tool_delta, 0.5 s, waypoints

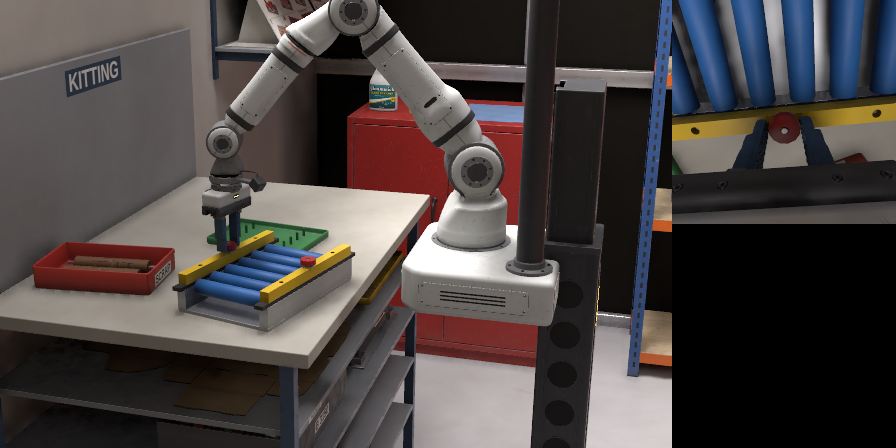R -229 682 2014, 0 100 0, -51 0 -86, 34. Base. Camera 780, 0 30 95, 100 0 0

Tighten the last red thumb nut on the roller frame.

R501500500500500534485 B500500500
